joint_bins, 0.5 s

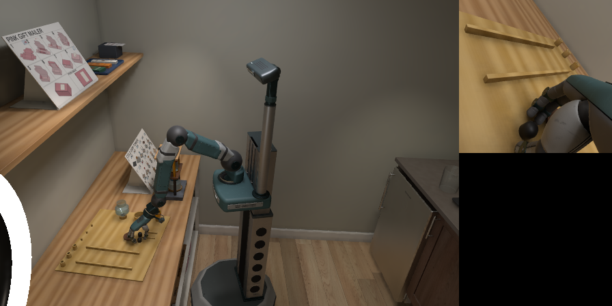R joints -12 51 118 -26 0, 552 119 26, 0 0 -100, 98 21 0, 36, tips 15 22 124, 24 72 125, 7 72 125. Torso joints 706. Base. Camera 416 1514 1252, -20 -86 -47, -98 20 4

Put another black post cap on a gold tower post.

128 128 128 128 128 62 128 132 128 128 122 128 128 122 128 128 128 128 128
